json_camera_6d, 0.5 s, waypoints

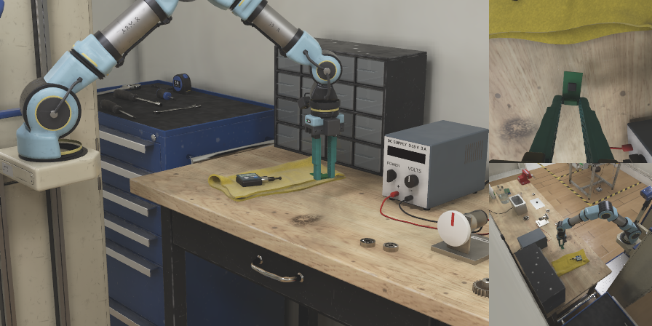R 182 24 1865, 2 96 27, 91 -13 40, 25. Camera 1501, -1 -96 -28
{"arm": {"position": [0.182, 0.024, 1.865], "rotation": [-0.422, -0.240, 0.874, 0.907, -0.129, 0.402], "gripper": 0.025}}

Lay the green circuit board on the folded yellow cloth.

{"arm": {"position": [0.153, -0.003, 1.977], "rotation": [-0.426, -0.241, 0.872, 0.905, -0.126, 0.407], "gripper": 0.020}}
